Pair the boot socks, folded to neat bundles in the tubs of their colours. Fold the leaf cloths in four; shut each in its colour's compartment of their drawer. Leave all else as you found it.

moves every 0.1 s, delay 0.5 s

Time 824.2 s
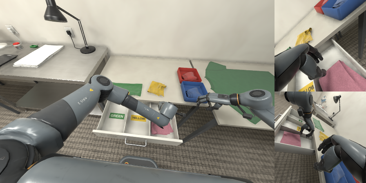C550 R605625324485598511419482556042t516517623i526576625m506576625r487540567e625566224 L547652329500600495487495401032t516477624i526429624m506429625r487460567e460567311 E506550

L476487514503515498500t500502500i500498500m500498500e463480503
L471488519502515498500e457481500
L467489522502515498500t500502500i500498500m500498500e456482497
L464491523503515499500e454483493
L464493524503515499500t500502500i500498500m500498500e456485490
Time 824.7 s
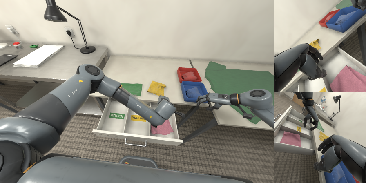C550 R605625324485598511419482556042t516517623i526576625m506576625r487540567e625566224 L543637330503600509474509404035t516479624i526428625m506427625r487460567e451557315 E506550

L465495524503515498500e458488488
L467496522502515498500t501503500i500498500m500498500
L469499520501515500500
L472500520499515501500i500498500m500498500
L475500519498516502500t500501500
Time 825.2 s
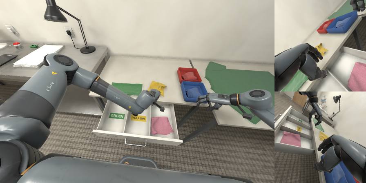C550 R605625324485598511419482556042t516517623i526576625m506576625r487540567e626566224 L528630340508599513449516415040t516481624i526425625m506425625r487460567e429547314 E506550

L476501519498515503500t500502500i500498500
L476500519499515503500m500499500
L476501519498515503500t500502500i500498500m500498500
L477501519498515502500i500499500
L477501519498515502500t500502500i500498500
